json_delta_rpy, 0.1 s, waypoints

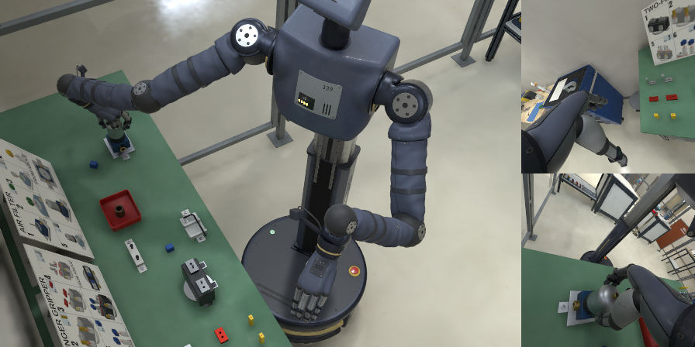R 224 -657 108, 1 0 -100, -49 87 0, 52, tips 14 12 125, 24 80 125, 6 79 125, -10 43 56, -22 42 51. L 553 198 305, 0 0 -100, -100 0 0, 96, tips 15 12 123, 21 -106 124, 4 -106 125, -13 -107 122, -28 -104 102. Base. Camera 1194 388 1658, -53 -27 -80, -48 88 2

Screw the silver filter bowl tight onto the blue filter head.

{"right": {"position": {"x": 0.7, "y": 1.3, "z": -0.2}, "rotation": {"roll": -0.1, "pitch": 0.4, "yaw": 26.2}, "grip": 0.67, "thumb": {"thumb_x": 1.1, "thumb_y": -5.4, "thumb_z": -0.6}, "index": {"index_x": 0.0, "index_y": 5.8, "index_z": 0.0}, "middle": {"middle_x": 0.1, "middle_y": 6.8, "middle_z": 0.0}, "ring": {"ring_x": 0.0, "ring_y": -1.6, "ring_z": 5.2}, "little": {"little_x": 1.0, "little_y": -1.6, "little_z": 4.1}}, "left": {"position": {"x": 0.1, "y": 1.8, "z": -1.3}, "rotation": {"roll": -0.1, "pitch": 0.1, "yaw": 0.0}}, "base": {"forward": 0.0, "left": -0.4, "turn_left": 0.0}}
